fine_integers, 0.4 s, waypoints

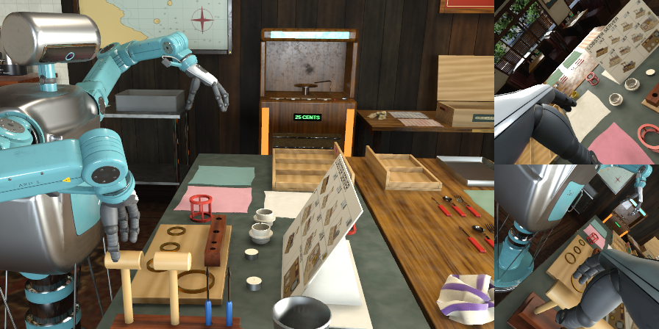R 326 -365 217, 0 0 -100, 2 100 0, 59, tips 15 10 124, 21 84 125, 4 84 125. L 411 349 353, 0 0 -100, -99 15 0, 96, tips 15 12 123, 21 -106 124, 4 -106 125. Base. Camera 567 -1133 601, -1 96 -28, 100 2 1
32645,-36550,21680,-279,-31404,16,5936,1516,970,12446,2113,8427,12513,413,8385,12535,41087,34903,35308,20490,-23784,-54,9600,1513,1197,12310,2120,-10564,12425,411,-10618,12530,0,0,0

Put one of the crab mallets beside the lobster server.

32935,-36558,19185,-404,-31398,23,5968,1529,936,12447,2110,8438,12511,413,8460,12536,41093,34899,35308,20489,-23783,-54,9600,1513,1195,12311,2120,-10564,12425,411,-10617,12530,10,13,-4
